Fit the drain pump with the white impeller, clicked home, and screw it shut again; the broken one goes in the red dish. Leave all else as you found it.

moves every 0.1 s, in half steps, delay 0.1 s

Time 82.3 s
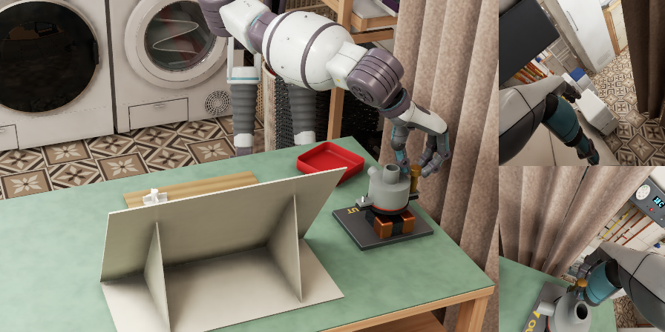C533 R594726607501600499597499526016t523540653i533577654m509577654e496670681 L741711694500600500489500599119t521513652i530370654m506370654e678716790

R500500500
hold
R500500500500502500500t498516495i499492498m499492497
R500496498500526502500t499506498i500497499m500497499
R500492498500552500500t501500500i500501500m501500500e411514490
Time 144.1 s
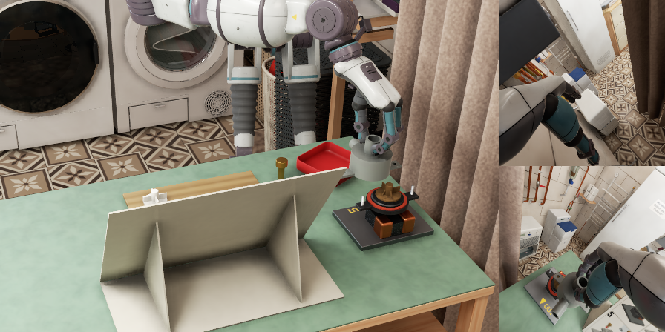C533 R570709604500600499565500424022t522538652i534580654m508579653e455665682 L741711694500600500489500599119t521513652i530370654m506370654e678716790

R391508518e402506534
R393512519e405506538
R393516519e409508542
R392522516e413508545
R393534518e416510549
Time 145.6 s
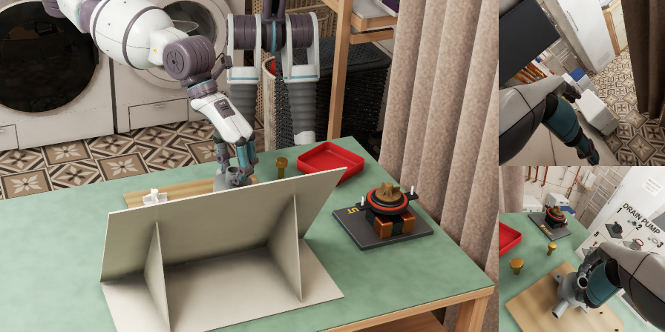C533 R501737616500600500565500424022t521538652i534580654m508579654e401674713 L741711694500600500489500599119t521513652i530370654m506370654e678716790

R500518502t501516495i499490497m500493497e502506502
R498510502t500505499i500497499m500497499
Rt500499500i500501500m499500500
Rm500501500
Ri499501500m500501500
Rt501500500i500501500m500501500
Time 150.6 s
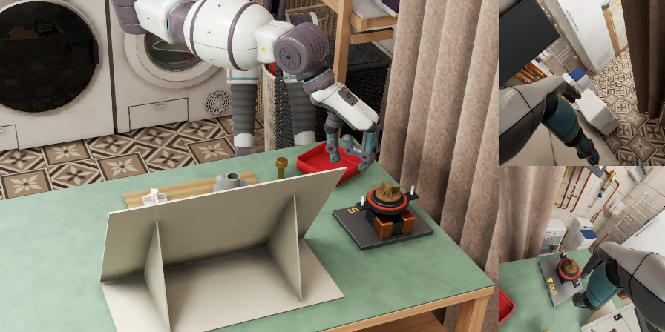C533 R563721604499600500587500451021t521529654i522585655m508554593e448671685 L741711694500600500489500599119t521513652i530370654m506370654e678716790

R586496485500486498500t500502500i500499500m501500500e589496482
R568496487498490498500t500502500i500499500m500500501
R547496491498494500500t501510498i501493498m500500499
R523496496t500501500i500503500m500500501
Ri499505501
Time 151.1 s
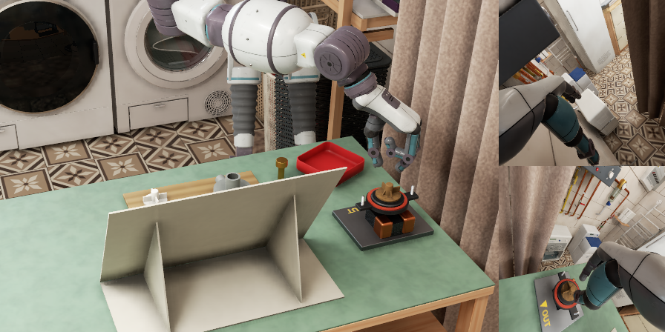C533 R581720601500600500591501459008t522537652i524575653m509554592e468670681 L741711694500600500489500599119t521513652i530370654m506370654e678716790

hold
hold
hold
hold
R500518500500498500500
R500536500t500501500i500499500
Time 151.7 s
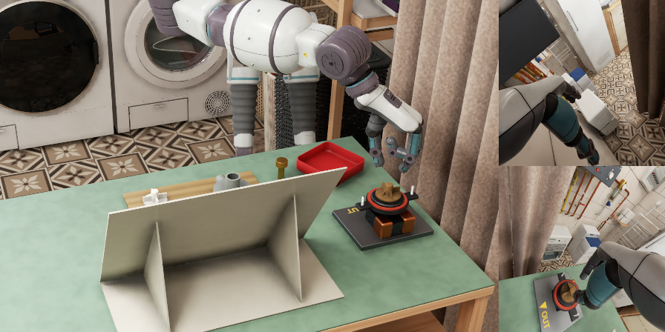C533 R581720601500600500591500459015t522533653i523583655m509554593e469670681 L741711694500600500489500599119t521513652i530370654m506370654e678716790

R500554500t500502500i500498500
R500554498t501510498i502491498m500500497
R498550498t500502500i500498500m499500500
R498536498t500506499i501494499m500500499
R500518500t499496501i499504501m500500501
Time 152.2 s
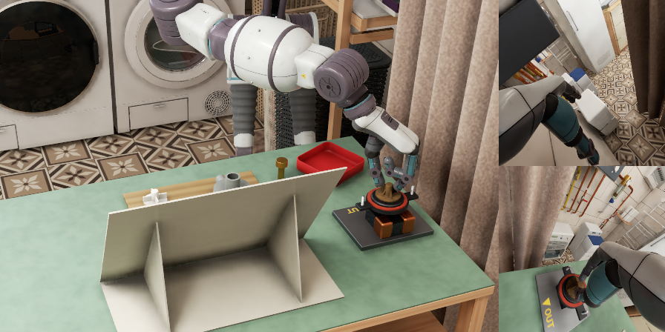C533 R581732601500600500592500460007t522539652i524578654m508554592e470676682 L741711694500600500489500599119t521513652i530370654m506370654e678716790

Ri499503501
hold
R500500500t500500501i500500501
Rt500505500i501495500
Ri501494500
Rt500506500i501493500
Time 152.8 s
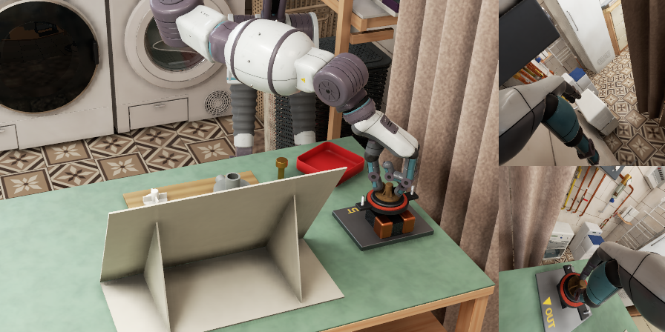C533 R581734601500600500592500460009t521537653i523579655m509554593e471677682 L741711694500600500489500599119t521513652i530370654m506370654e678716790

Rt500504500i500494500
Rt500504500i500499499
Rt501508497i502490496m500500499
Rt502517494i504480493m500500496
Rt503524491i505473490
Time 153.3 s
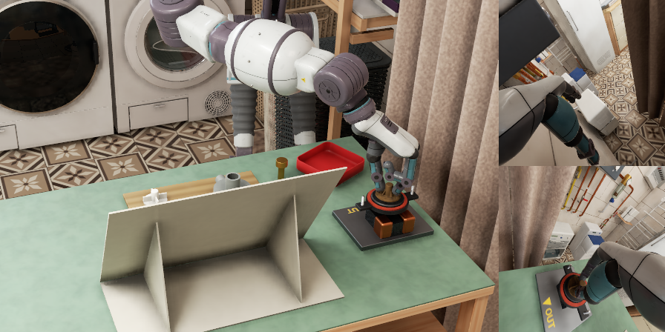C533 R581734601500600500592500460002t521542653i524575655m509554592e471677682 L741711694500600500489500599119t521513652i530370654m506370654e678716790

Rm500500496
Ri503474489m500500496
Rm500500496
Rm500500496
hold
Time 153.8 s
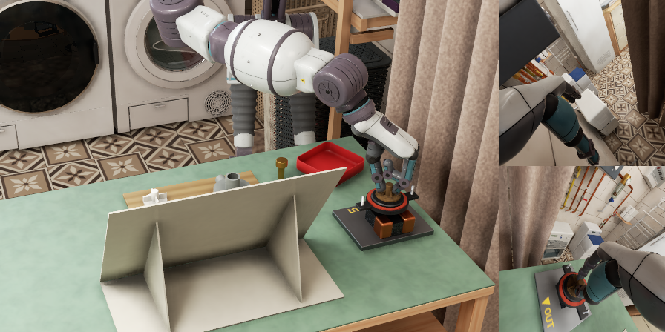C533 R581734600500600500591500459000t523544653i531573655m509555586e471677682 L741711694500600500489500599119t521513652i530370654m506370654e678716790

R501496506t502523491m500500496
R501490506
R501484506t503523491i497474489m500500496e496486498
R501474506
R500466502t508519493i498477490m500501498
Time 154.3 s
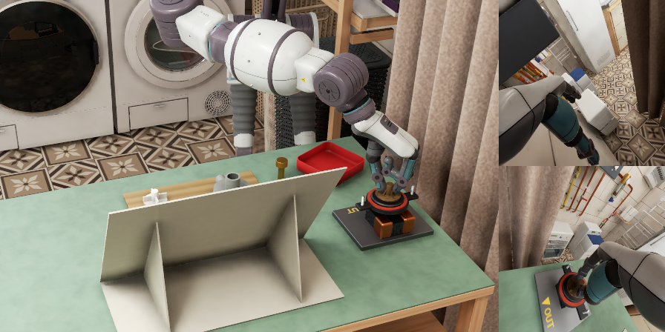C533 R581734600500600500591500459000t522544652i532572655m509555581e470676682 L741711694500600500489500599119t521513652i530370654m506370654e678716790

R498466504t509522492
R492462519500504500500t508523492
R481462542500510500500
R470474571500516500500t504521492i504479492
R462486592500518500500t504524491i504477491e406498516
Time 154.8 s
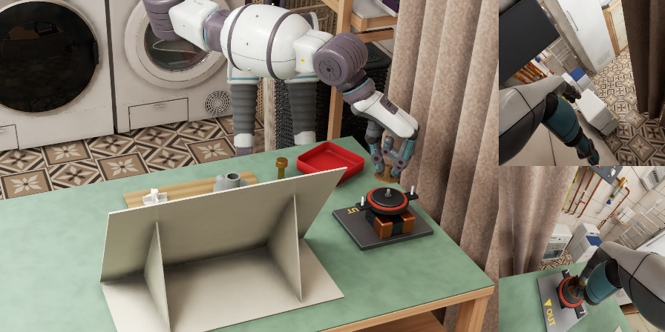C533 R580725604500600499591500458001t523543653i524572655m509555578e464672682 L741711694500600500489500599119t521513652i530370654m506370654e678716790

R458502604502520500500t504525491i504476490e405504522
R458510604502520500500e415510527
R459520602502520500500e422516530
R457528600502522500500e430520533
R459540598504522500500e438530533
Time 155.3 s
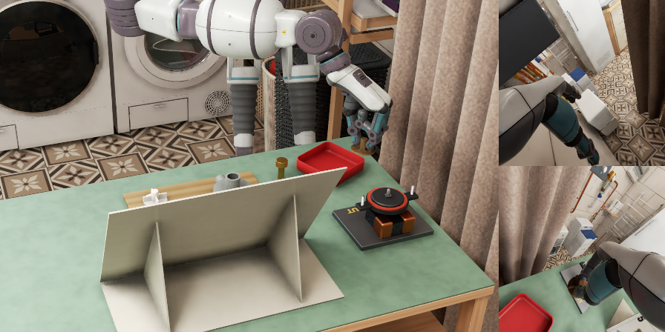C533 R569723630500600499581499442001t523543653i524572655m509556578e442674688 L741711694500600500489500599119t521513652i530370654m506370654e678716790

R461540594502522500500e448532533
R464546591502520500500e454536533
R467542581502518500500e460532532
R475532560502514500500
R484522540502510502500
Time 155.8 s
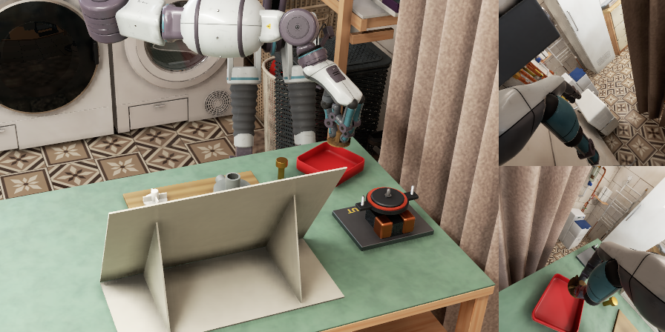C533 R560734654501600500569499427001t523543653i524572655m509556578e428682697 L741711694500600500489500599119t521513652i530370654m506370654e678716790

R492512519
Rt503518494i503482494
Rt502511497i502489497m500501499
hold
R500502500
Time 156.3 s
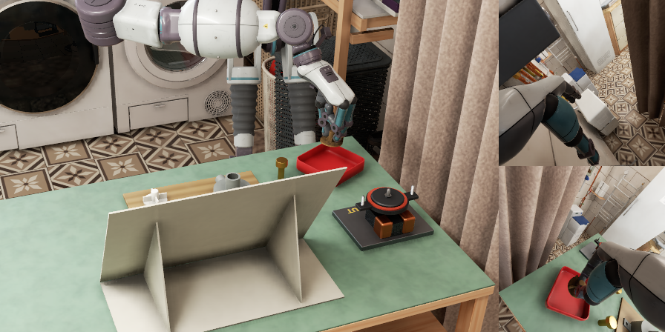C533 R557737659500600500565500424002t523543653i524573655m509556578e426685699 L741711694500600500489500599119t521513652i530370654m506370654e678716790

R500516500t502511497m500500501
R500534500
R502552500
R502558500
R500552500e501520508
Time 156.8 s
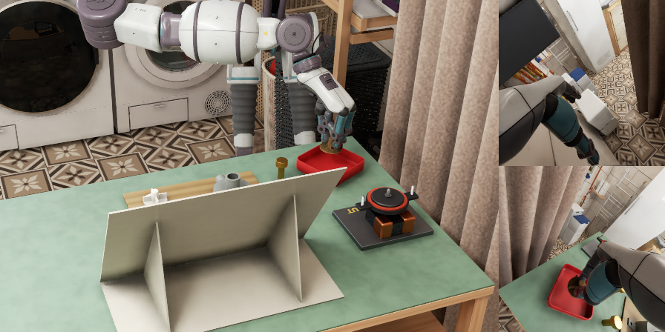C533 R557743659500600500565501424002t523542653i524573655m509556578e426688700 L741711694500600500489500599119t521513652i530370654m506370654e678716790

R500540500e499514506
R500528500e499510506
R500520500t501509497i501492497e499510506
R500510498t500503499i500497499e500504504
R500506500t500499500i500501500e500504502
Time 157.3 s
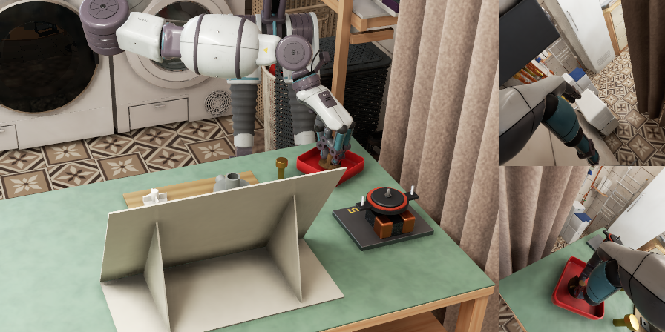C533 R558752659500600500565501424002t523542653i524573655m509556579e427692702 L741711694500600500489500599119t521513652i530370654m506370654e678716790

Re498500500
Rt500499500i500501500
Ri500501500
Rt501497500i500503500
Rt500493500i499508499m500498503
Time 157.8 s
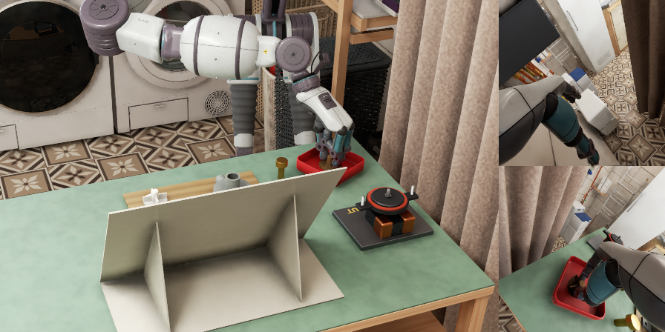C533 R558753659500600500565500424006t522540653i524575655m509556579e427692702 L741711694500600500489500599119t521513652i530370654m506370654e678716790

Rt500493500m500499505
Rt499496500i499505500m500499509
Rm500501506
Rm500500503
Rm500500503
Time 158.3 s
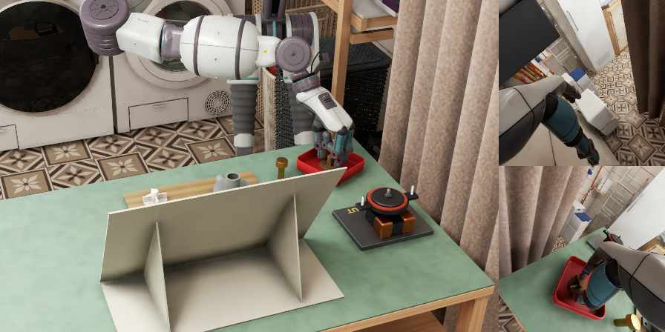C533 R558753659500600500565500424015t522533653i523583655m509555587e427692702 L741711694500600500489500599119t521513652i530370654m506370654e678716790

Rm500500503
hold
R500498500m500500503
R500486500
R500468500
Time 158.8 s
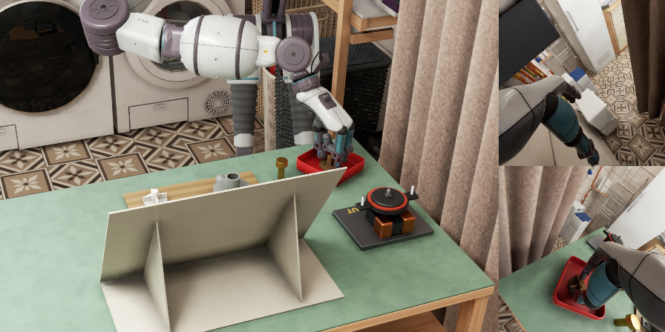C533 R558753659500600500565500424015t522533653i523583655m509555591e427692702 L741711694500600500489500599119t521513652i530370654m506370654e678716790

R496448500m500500502
R488436501i500501500
R455446505500496500500e453460509
R421466509500492500500e422458530
R398482513500488500500e402460548
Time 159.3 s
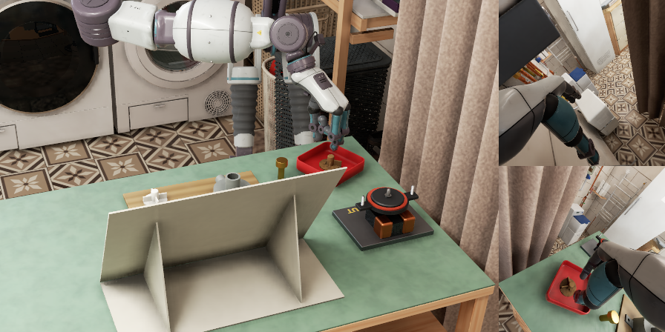C533 R552741659500600500567500425016t522533653i523584655m509555593e423686701 L741711694500600500489500599119t521513652i530370654m506370654e678716790

R392492516500488500500e401464560
R390498514502488500500e404462564
R392498508502488500500e410458567
R394498498502486500500e416456565
R391496486502486500500e425454564
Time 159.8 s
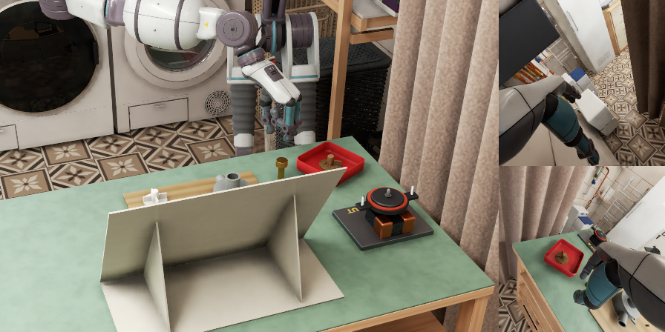C533 R525739663500600499574500433016t522533653i523584655m509555593e399676716 L741711694500600500489500599119t521513652i530370654m506370654e678716790

R390498478502488500500e435456561
R391498470502490500500e446460556
R396498460502490500500e457466548
R401500453502488500500e468472537
R406498443500488500500e477478528
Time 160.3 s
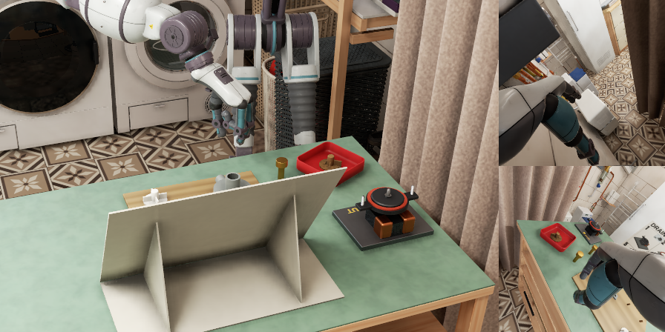C533 R500738657500600500580500441016t522533653i523584655m509555593e383666731 L741711694500600500489500599119t521513652i530370654m506370654e678716790

R408498436500488500500e486484517
R413496430500488500500
R418496425500488500500
R424498419502488500500
R431498414500488502500
